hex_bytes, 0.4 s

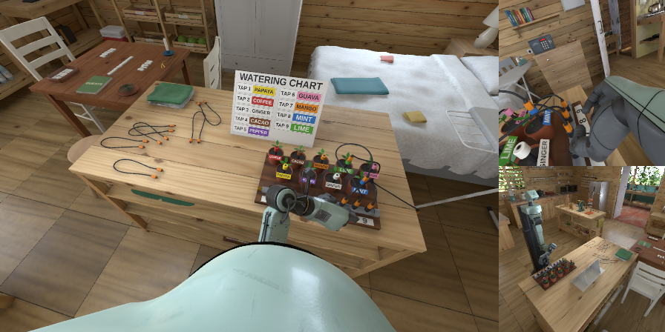R 316 631 315, 59 61 53, 68 -1 -73, 14, tips 22 33 129, 23 80 130, 8 52 89, -13 48 80. Base. Camera 1548, 0 79 61, 100 0 0

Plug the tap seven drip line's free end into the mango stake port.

80B81A7DF8167ED7EEE08800800800800800800800800800800800800800800800
